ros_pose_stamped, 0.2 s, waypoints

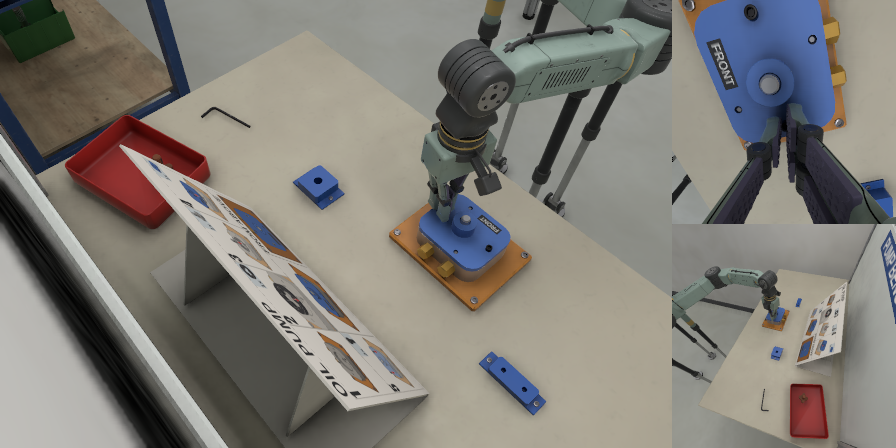R 737 277 73, 0 0 -100, 97 -24 0, 4. Base. Camera 1191 578 766, -36 -45 -82, -78 63 -1
pose: {position: {x: 0.7368, y: 0.2771, z: 0.0732}, orientation: {x: 0.788, y: 0.616, z: 0.000, w: 0.000}}
gripper: {position: 0.0043}
base: {forward: 0.0000, left: 0.0000, turn_left: 0.000}

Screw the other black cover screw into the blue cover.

pose: {position: {x: 0.7380, y: 0.2779, z: 0.0731}, orientation: {x: 0.974, y: 0.226, z: 0.001, w: 0.000}}
gripper: {position: 0.0000}
base: {forward: 0.0000, left: -0.0006, turn_left: 0.000}
